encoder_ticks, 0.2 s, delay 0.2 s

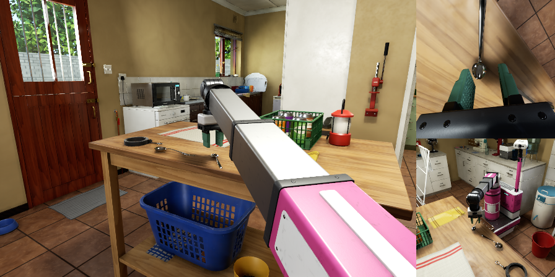R joints -44 104 191 245 0 -104 -13, 621 659 965, -1 0 -100, -84 54 0, 38. Camera -114 213 1186, 82 52 -23, 53 -85 -1
1548,3227,191,245,2051,866,1897,38

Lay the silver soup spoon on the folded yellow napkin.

1504,3218,227,279,2047,877,1649,44
